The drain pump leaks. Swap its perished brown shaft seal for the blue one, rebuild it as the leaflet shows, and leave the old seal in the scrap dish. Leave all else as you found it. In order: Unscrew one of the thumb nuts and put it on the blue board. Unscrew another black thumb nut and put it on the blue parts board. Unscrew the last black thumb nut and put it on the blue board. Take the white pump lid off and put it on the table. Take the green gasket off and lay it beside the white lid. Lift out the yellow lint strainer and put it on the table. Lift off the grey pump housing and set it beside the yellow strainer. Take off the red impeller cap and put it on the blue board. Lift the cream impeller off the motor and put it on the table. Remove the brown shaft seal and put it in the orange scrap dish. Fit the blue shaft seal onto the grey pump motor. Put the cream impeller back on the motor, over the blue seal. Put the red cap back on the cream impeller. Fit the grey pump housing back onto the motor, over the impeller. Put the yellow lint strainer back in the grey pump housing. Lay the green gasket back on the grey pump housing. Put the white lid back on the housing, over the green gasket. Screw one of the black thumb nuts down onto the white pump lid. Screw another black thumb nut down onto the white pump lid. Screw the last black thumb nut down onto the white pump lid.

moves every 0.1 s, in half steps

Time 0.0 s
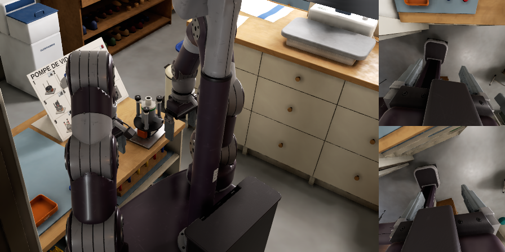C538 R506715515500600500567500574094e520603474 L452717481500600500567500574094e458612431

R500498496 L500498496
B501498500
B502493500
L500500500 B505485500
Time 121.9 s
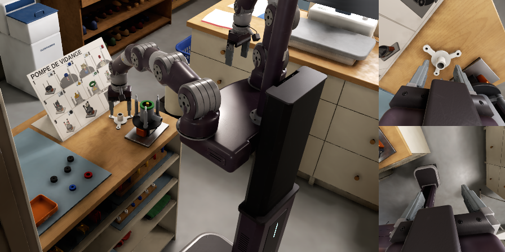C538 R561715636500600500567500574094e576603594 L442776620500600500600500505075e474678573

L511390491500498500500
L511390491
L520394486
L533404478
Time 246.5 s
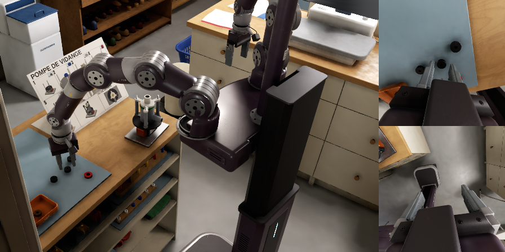C538 R561715635500600500567500574094e576604594 L403781537500600500590500544038e445669526

L502498500
L500500500
L502512498
L504524496
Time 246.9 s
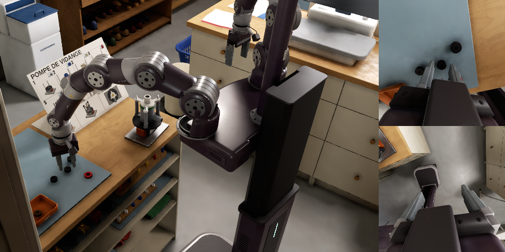C538 R561715635500600500567500574094e576604594 L402782537500600500590500544038e444670527

L504524496
L502516498
hold
L502502500
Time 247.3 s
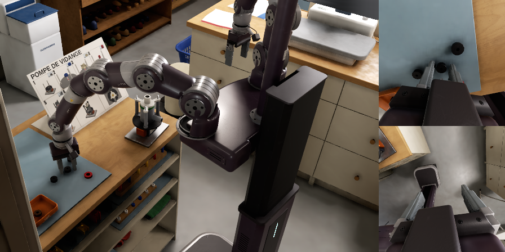C538 R561715635500600500567500574094e576604594 L403786537500600500590500544038e444673526

L502498500500500500462
hold
hold
hold
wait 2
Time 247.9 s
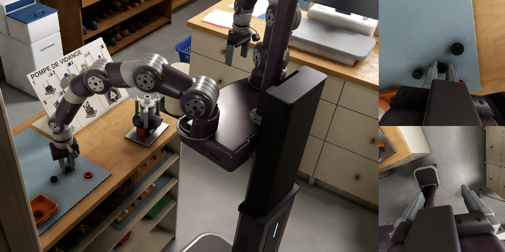C538 R561715635500600500567500574094e576604594 L403786537500600500590500544025e444673526

L513478506500488500500
L526456515500474500500
L549446532500468500500
L567446546500466500500
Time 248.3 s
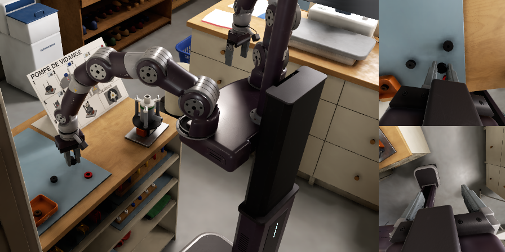C538 R561715635500600500567500574094e576604594 L410778542499600500581501559025e447664529

L578448553500466498500
L580450556500468498500
L580448556500468498500
L580444558500466498500
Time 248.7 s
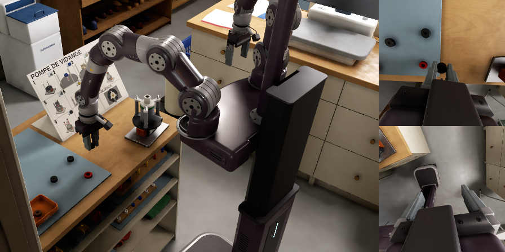C538 R561715636500600500567500574094e576604594 L426767554499600500564501577025e455650538

L580446560500466498500
L578450559500466496500
L576450559502466498500
L574448557502468498500
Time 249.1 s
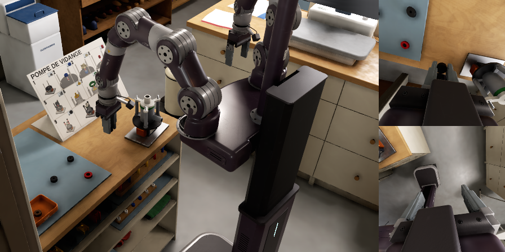C538 R561715636500600500567500574094e576604594 L441756566499600500543501590025e467639545

L576446555500468498500
L578446555500466498500
L580450556500466498500
L580454556500466496500
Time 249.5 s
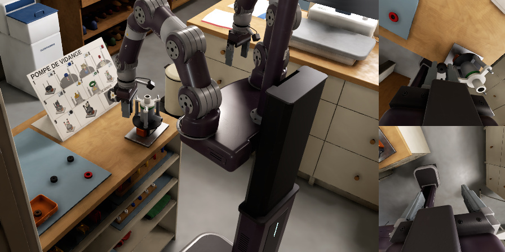C538 R562715636500600500567500574094e576604594 L457746578499600499520501598025e480630550

L578458555500468496500
L572466553502468498500
L556482541502466500500
L537498526500466498500
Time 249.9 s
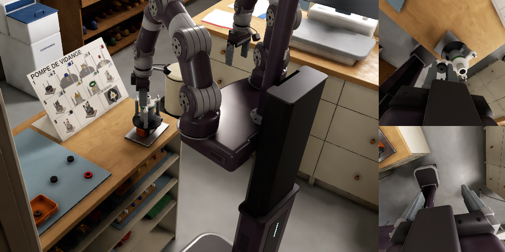C538 R562715636500600500567500574094e576604594 L471740588499600500496500600025e490625554

L518510514500468498500
L507514507502472498500
L502508502502484500500
L500502498
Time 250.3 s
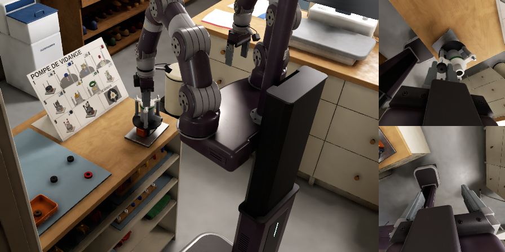C538 R561715636500600500567500574094e576604594 L472743591500600500480500598025e491627556

hold
hold
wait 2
L500498496
hold
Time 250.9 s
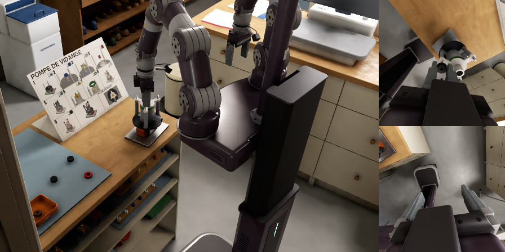C538 R561715636500600500567500574094e576604594 L472743590500600500480500598025e491627556

L500500496
hold
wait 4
L498500496
L498502496
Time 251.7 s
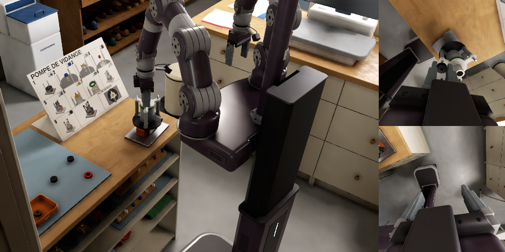C538 R562715636500600500567500574094e576604594 L472743590500600500480500598025e491627556

L498502498
L500502498
hold
hold
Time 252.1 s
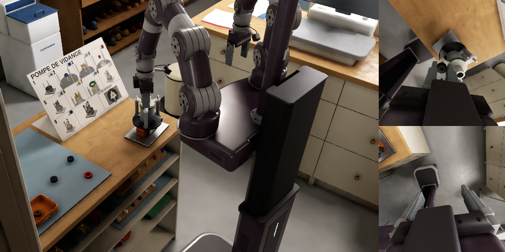C538 R562715636500600500567500574094e576604594 L472744590500600500480500598025e490628557

hold
L500498498
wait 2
L500500498
L500502498
L500504498
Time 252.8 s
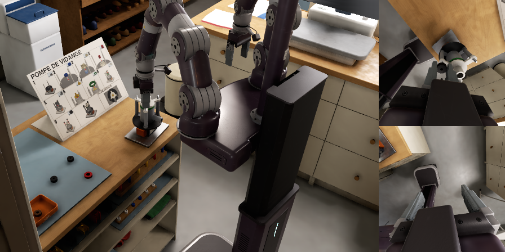C538 R562715636500600500567500574094e576604594 L471744590500600500480500598025e490628557

L500506498
L500506498
L500508498
hold
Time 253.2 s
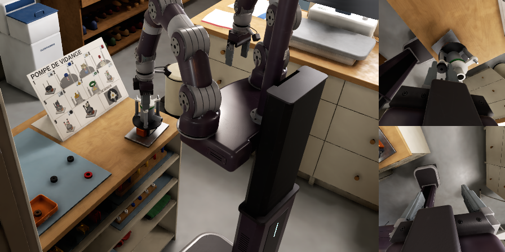C538 R562715636500600500567500574094e576604594 L471746590500600500480500598025e490630558

hold
L500498496
hold
L500500496
L500510496
L498518498500506500500
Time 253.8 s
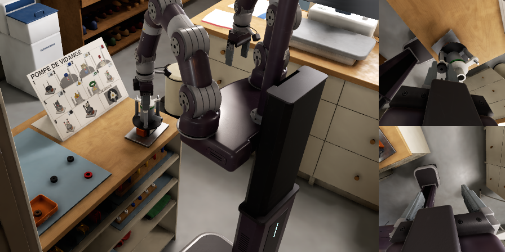C538 R562715636500600500567500574094e576604594 L471747590500600500480500598025e489630558

L498514498500546500500
L500504498500588500500
L498502498500610500500
L498504498500614500500
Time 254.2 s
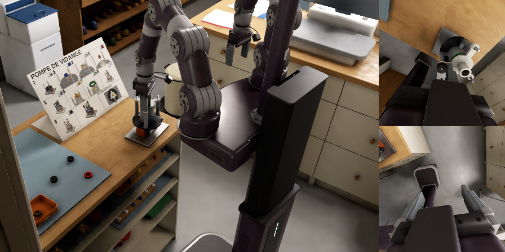C538 R562715636500600500567500574094e576604594 L471748590500600500532500595025e489631559

L500504498500614500500
L500504498500614500500
L500502498500614500500
L500502498500614500500
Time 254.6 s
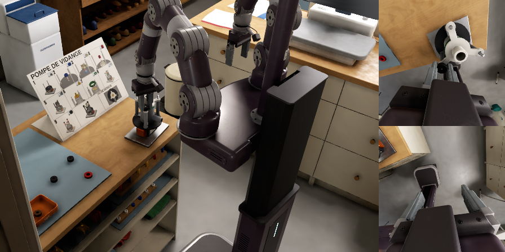C538 R562715636500600500567500574094e576604594 L472748590500600500592500540025e489631559

L500502498500614500500
L500502498500614500500
L500502498500614500500
L500502498500614500500
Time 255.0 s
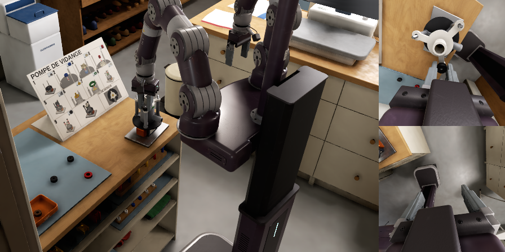C538 R562715636500600500567500574094e576604594 L471748590500600500595500469025e489631559

L500502498500614500500
L500502498500616500500
L500502498500616500500
L500504498500614500500
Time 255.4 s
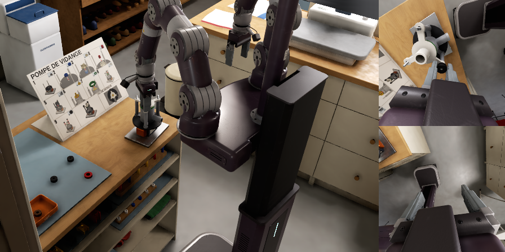C538 R562715636500600500567500574094e576604594 L471749590500600500541500409025e489631559

L500504498500614500500
L500504498500614500500
L500504498500614500500
L500504498500606500514
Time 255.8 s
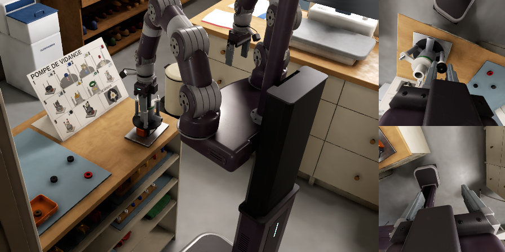C538 R562715636500600500567500574094e576604594 L471749590500600500460500408025e489632559

L500504498500568500500
L500502500500526500500
hold
L500496498502492500500
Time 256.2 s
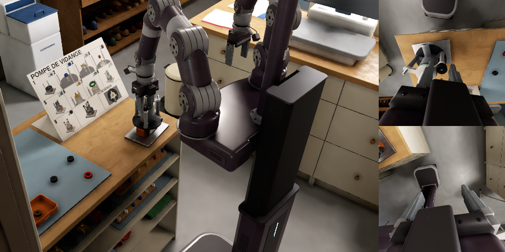C538 R561715636500600500567500574094e576604594 L471749590500600500427500432039e489632559

L500496496502454500500
L500498496500412500500
L500500498500392500500
L500500498500388500500
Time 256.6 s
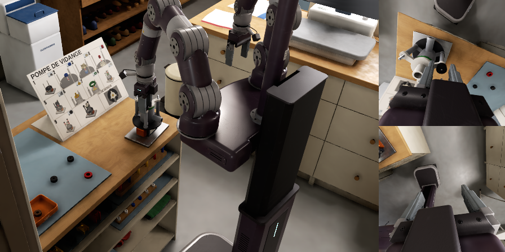C538 R562715636500600500567500574094e576604594 L471749590500600500471500404039e489632559

L500498498500386500500
L502498496500386500500
L502498498500388500500
L502498498500388500500
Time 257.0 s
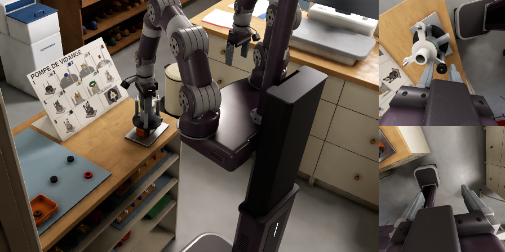C538 R562715636500600500567500574094e576604594 L471749590500600500543500410039e489632559

L500498498500388500500
L500498496500388498500
L500498496500388498500
L500498496500386500500
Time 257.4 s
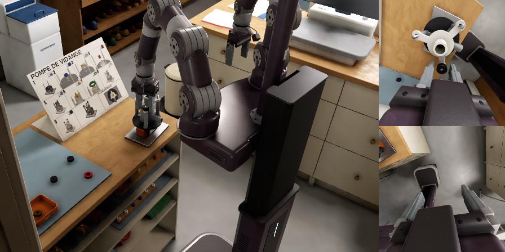C538 R562715636500600500567500574094e576604594 L471749590500600500598500480039e489632559

L500498498500388500500
L502500498500388500500
L502500498500388500500
L500498498500388500500
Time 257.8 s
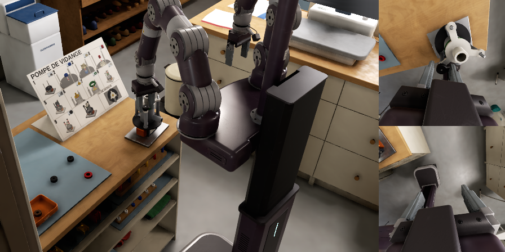C538 R562715636500600500567500574094e576604594 L471749590500600500586500550039e489632559

L500498498500388500500
L500498496500386500500
L500498496500386500500
L500498498502388500500
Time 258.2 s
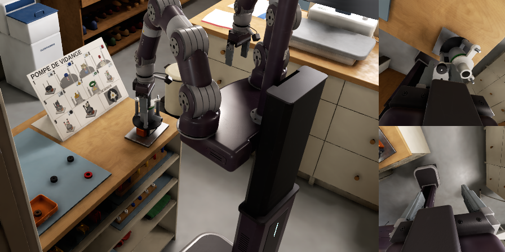C538 R562715636500600500567500574094e576604594 L471749590500600499510501599039e489632559

L502498498502388500500
L502498498500388500500
L502498496500388500500
L500498498500388500500
